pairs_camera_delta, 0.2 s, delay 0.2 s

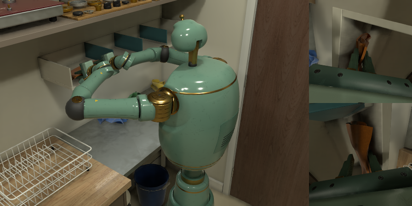R -300 -192 1632, -78 6 62, 29 91 28, 36. L -383 -141 1544, -74 3 68, -28 -92 -26, 11. Base. Camera 1919, -1 -88 -48

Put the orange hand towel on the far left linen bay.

R: position x=+22 y=+8 z=-13 | L: position x=+0 y=+0 z=+0 rotation rx=+0.1 ry=+0.0 rz=+0.1 grip=-5 | base forward=+0 left=+0 turn_left=+0.0
